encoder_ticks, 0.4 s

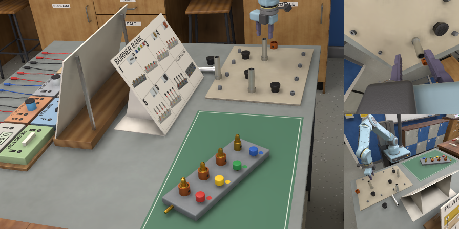R joints 62 44 32 81 -45 74 -107, 489 -404 136, 0 1 -100, 87 -49 0, 44. Torso joints 518. Base. Camera 261 1320 860, 31 -80 -52, -95 -30 -11
2751,2551,2413,2966,1537,2885,832,44,518,0,0,2048

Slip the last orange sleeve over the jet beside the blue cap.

2775,2658,2417,2737,1454,3028,547,44,517,0,0,2048
